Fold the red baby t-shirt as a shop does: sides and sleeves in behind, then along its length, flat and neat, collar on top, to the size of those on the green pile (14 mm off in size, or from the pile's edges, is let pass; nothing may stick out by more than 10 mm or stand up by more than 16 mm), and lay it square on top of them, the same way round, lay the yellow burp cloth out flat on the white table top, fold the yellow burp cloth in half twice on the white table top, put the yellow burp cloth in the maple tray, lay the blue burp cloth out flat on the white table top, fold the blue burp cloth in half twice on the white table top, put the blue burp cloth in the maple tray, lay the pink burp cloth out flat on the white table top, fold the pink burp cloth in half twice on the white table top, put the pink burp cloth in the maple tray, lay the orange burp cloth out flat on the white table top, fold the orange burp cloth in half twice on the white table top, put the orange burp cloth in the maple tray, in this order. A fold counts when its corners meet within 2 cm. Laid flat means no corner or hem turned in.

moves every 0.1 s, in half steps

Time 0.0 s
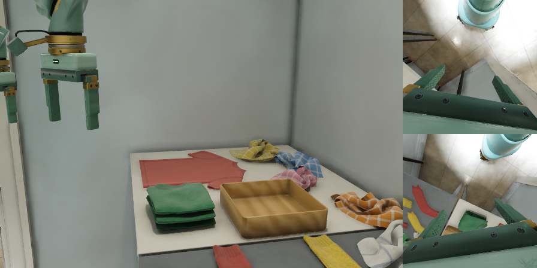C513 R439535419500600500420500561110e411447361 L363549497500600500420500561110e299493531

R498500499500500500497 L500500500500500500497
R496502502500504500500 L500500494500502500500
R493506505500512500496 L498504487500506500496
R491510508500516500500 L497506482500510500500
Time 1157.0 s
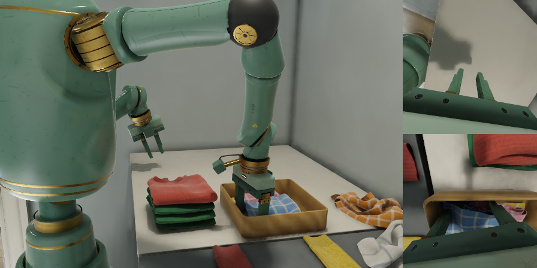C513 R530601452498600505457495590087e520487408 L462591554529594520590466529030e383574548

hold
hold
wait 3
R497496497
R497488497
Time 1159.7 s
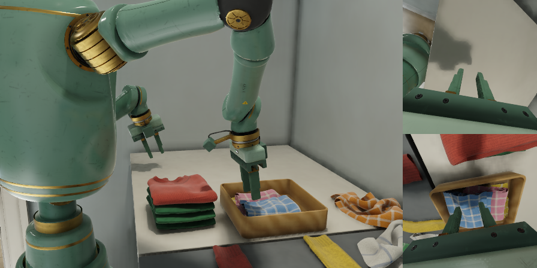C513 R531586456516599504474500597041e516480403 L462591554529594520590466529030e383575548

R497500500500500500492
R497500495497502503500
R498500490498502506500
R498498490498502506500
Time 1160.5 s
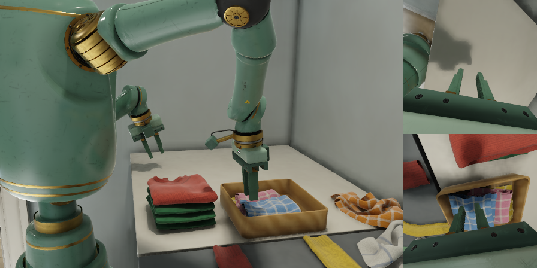C513 R530586453509600502476500597023e515479402 L462591554529594520590466529030e383575548

R496500489498502506500
R496500489499502507488
R498502487499502507500
R498502487498502506500
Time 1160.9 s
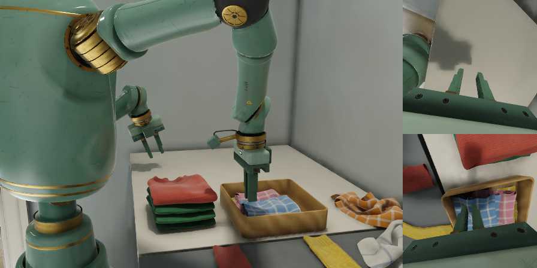C513 R529586450503600501478500597011e515479401 L462591554529594520590466529030e383575548

R496500489496502507500
R496500489496500507500
R496500489499502507497
R496504489500502506500
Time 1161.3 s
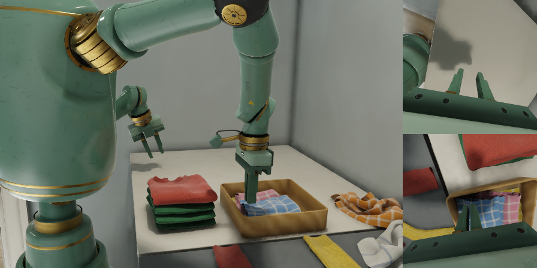C513 R529587448498600499479500598005e514479401 L462591554529594520590466529030e383575548

R496506492499500504500
R495508493497500503500
R498508493497500503500
R496508492499500504500
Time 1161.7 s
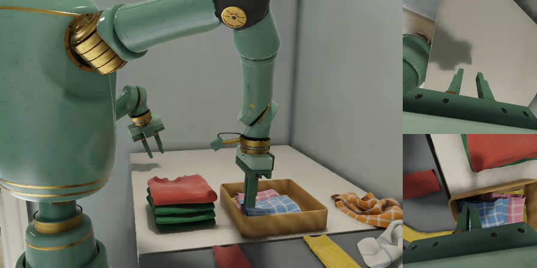C513 R528588446495600498479501598005e515480401 L462591554529594520590466529030e383575548

R495508493499500504500
R495508493499500504495
R498508493
R498508496500500503500
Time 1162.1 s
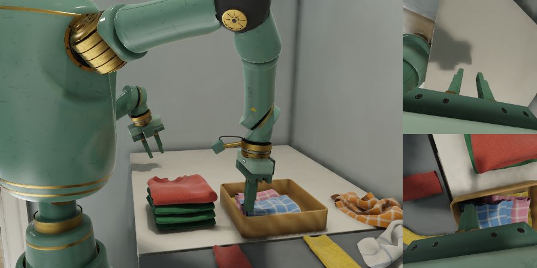C513 R527590444492600498479501598000e515481401 L462591554529594520590466529030e383575548

R498510496
R498510496499500502500
R497510495497500503500
R498508496500500503500
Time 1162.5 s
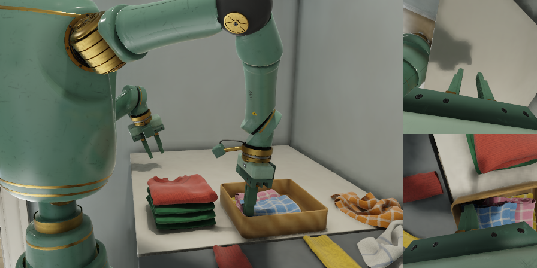C513 R527593443490599497479501598000e516483402 L462591554529594520590466529030e383575548

R498510496500500503500
R497508497
R498504499
hold
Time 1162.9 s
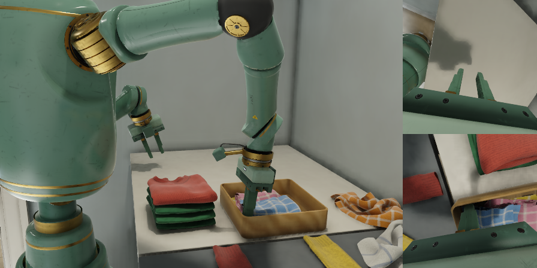C513 R527595443488599497479501598000e516484402 L462591554529594520590466529030e383575548

hold
hold
R498502499
R498506499
R498508499
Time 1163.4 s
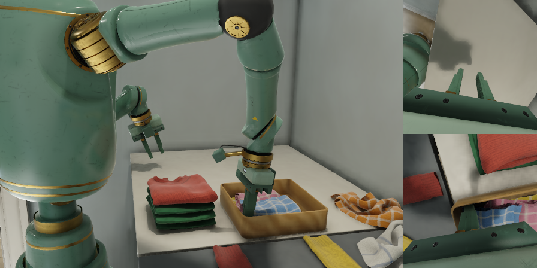C513 R527596443489599497479501598000e517484402 L462591554529594520590466529030e383575548

R498508499
R497508500
R497508500
R497508500
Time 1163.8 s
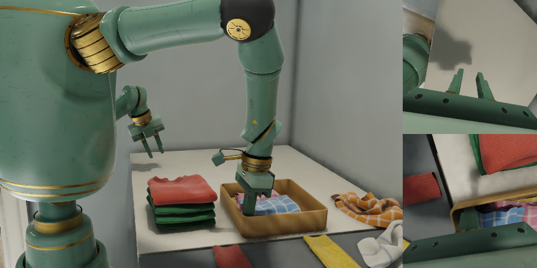C513 R526597443489599497479501598000e517485403 L462591554529594520590466529030e383575548

R500508500
R500508500
R500510500502500501500
R500510500
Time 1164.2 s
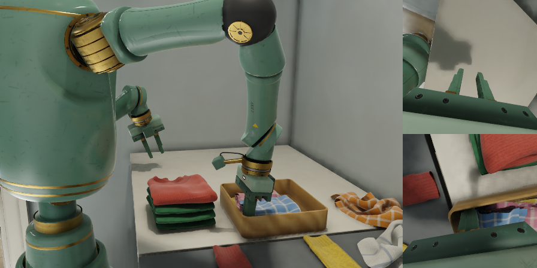C513 R526600443488599497479500598000e518486404 L462591554529594520590466529030e383575548

R498510499
R499508502
R500498500
hold
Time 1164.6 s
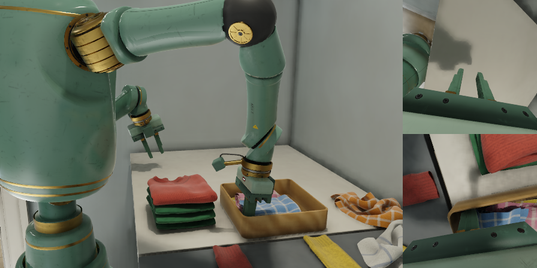C513 R526600443488599497479500598000e518487405 L462591554529594520590466529030e383575548

hold
hold
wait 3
R502500501
R504500501500500497500
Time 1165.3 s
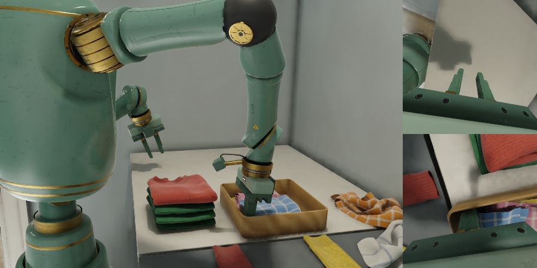C513 R527601443488599497479500598000e518487405 L462591554529594520590466529030e383575548

R509500502
R512500502500500497500
R512500502
R512500502501500496500
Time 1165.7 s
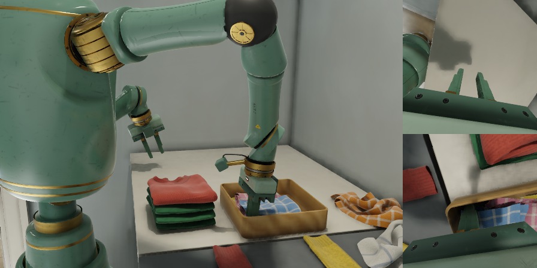C513 R529601443490599497479501598000e519487406 L462591554529594520590466529030e383575548

R512502502
R512500502
R512500502500500497500
R513500503501500496500
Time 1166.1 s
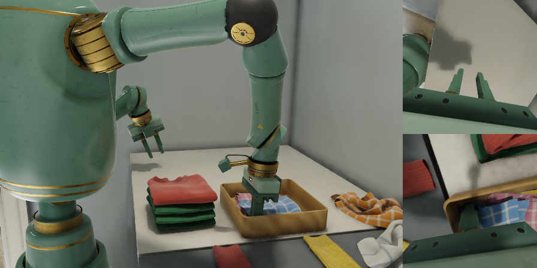C513 R532601444492600498479501598000e519487406 L462591554529594520590466529030e383575548

R513500503
R512500502501500498500
R510500503501500496500
R510500503
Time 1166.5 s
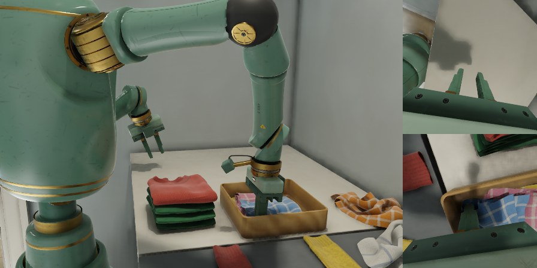C513 R534601444495600498479500598000e520487407 L462591554529594520590466529030e383575548

R509500502
R507500501501500498500
hold
hold
hold
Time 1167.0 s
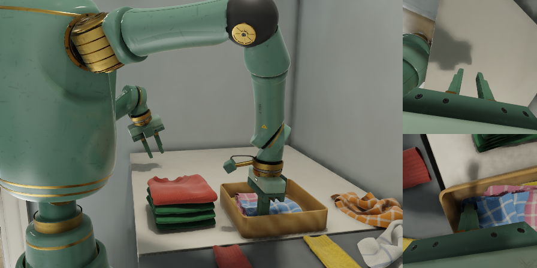C513 R535601445495600499479500598000e520487407 L462591554529594520590466529030e383575548

R497498500
R493498499
R488498498
R488496498
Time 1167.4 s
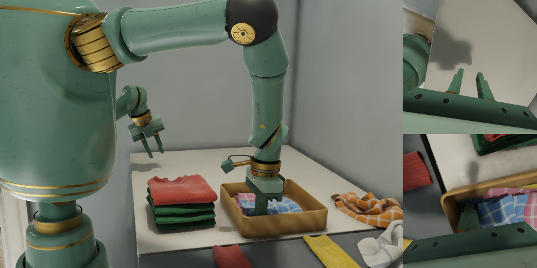C513 R534601444495600499479500598000e519487406 L462591554529594520590466529030e383575548

R488496498
R488498498
R487498500
R487498500
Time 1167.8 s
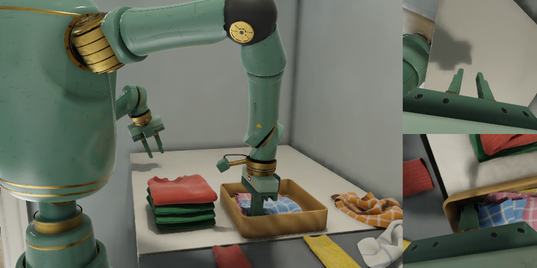C513 R531600444496600499479500598000e519486405 L462591554529594520590466529030e383575548

R488496498
R488496498
R488498498
R488498498
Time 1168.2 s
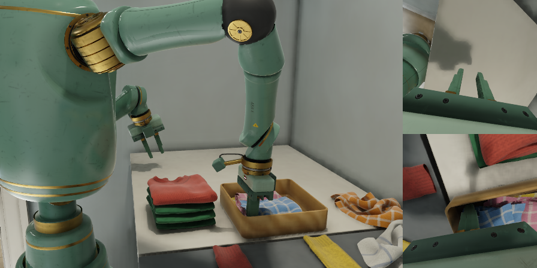C513 R529600444496600499479500598000e518486404 L462591554529594520590466529030e383575548

R488498498
R488498498
R490494499
R494490500498500499500
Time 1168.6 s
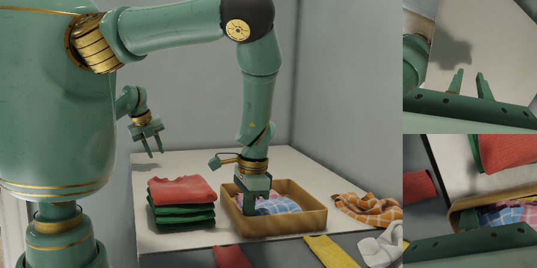C513 R527599444496600499479500598000e517485403 L462591554529594520590466529030e383575548

R497490500
R500490500
R499488502
R499488502501500498500
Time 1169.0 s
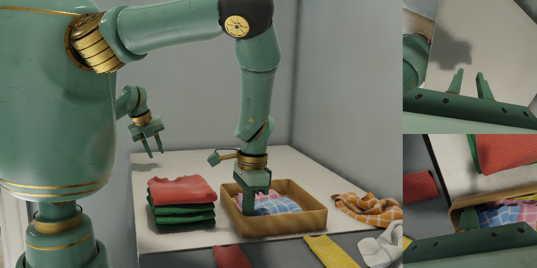C513 R527596444496600499479501598000e517484402 L462591554529594520590466529030e383575548

R499490502
R500490503
R500490500
R500494500
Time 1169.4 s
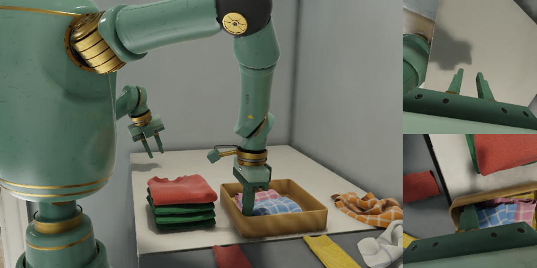C513 R527594444497600499479500598000e516483401 L462591554529594520590466529030e383575548

hold
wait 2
R500502497
R501506496
R501510496
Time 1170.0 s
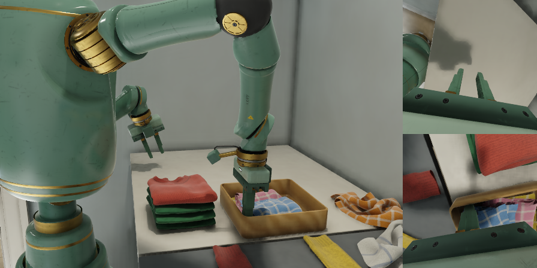C513 R527595444497600499479500598000e516483401 L462591554529594520590466529030e383575548

R500510497
R500510497
R498510496
R500508497
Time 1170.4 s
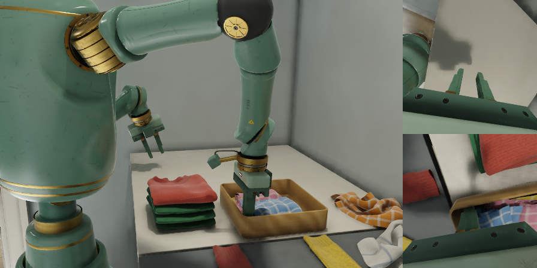C513 R527597443497600499479500598000e516485402 L462591554529594520590466529030e383575548

R500508497
R500510500500498500500
R500510500
R500510500
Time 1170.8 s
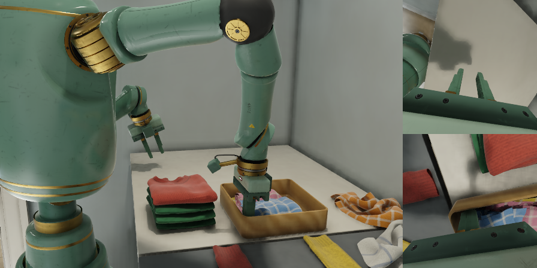C513 R527600443497600499478500598000e517486403 L462591554529594520590466529030e383575548

R499510502
R497510500
R500510500
R500500500
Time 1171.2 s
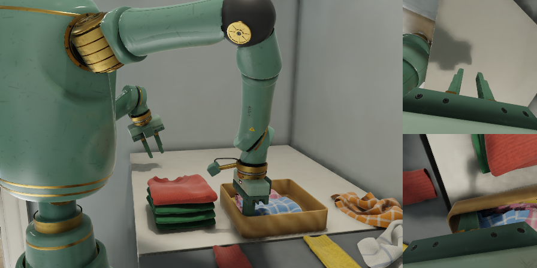C513 R527602443497600499478501598000e518487404 L462591554530594520589466529030e383575548

hold
hold
hold
hold
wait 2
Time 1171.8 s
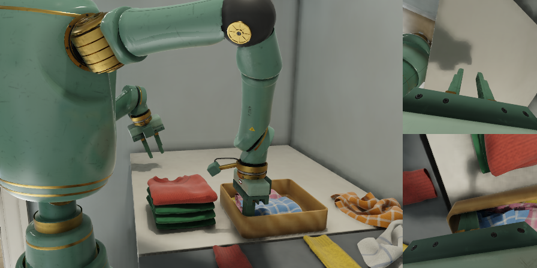C513 R527602443497600499478500598000e518487404 L462591554529594520590466529030e383575548

R503500500
R507500501
R512500502
R513500503
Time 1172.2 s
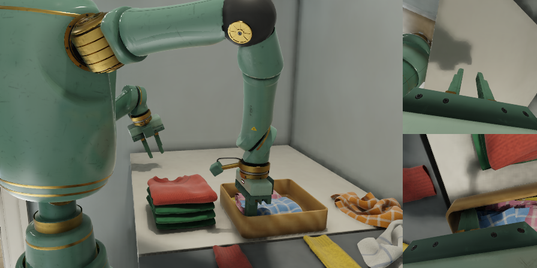C513 R529602443497600499478500598000e518487404 L462591554529594520590466529030e383575548

R512500502
R512500502
R512502502
R512502502
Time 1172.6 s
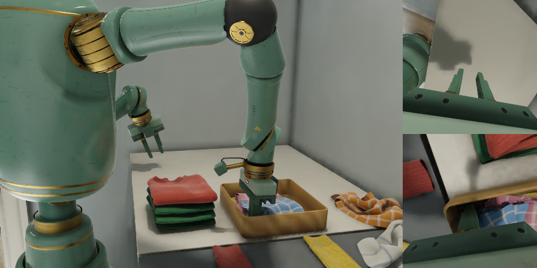C513 R531602443497600499478500598000e519487406 L462591554530594520589466529030e383575548

R513500503
R513500503
R512502502
R512500502
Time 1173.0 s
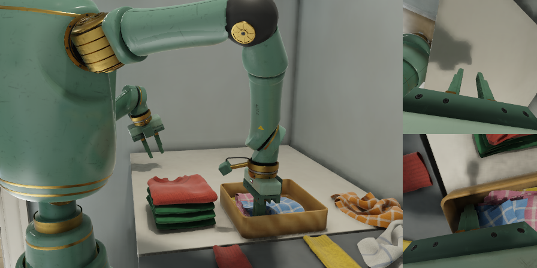C513 R533602444496600499478500598000e519487407 L462591554529594520590466529030e383575548

R512500502
R513502503
hold
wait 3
R498500499
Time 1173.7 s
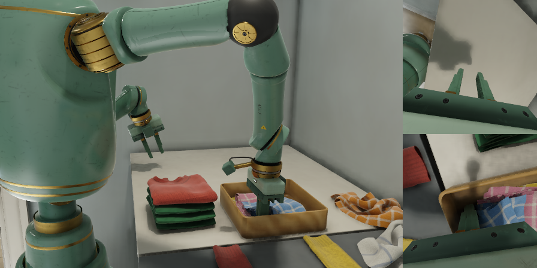C513 R535602444497600499478500598000e520487408 L462591554529594520590466529030e383575548

R493500499
R488498498
R487496497
R488496498501502498500
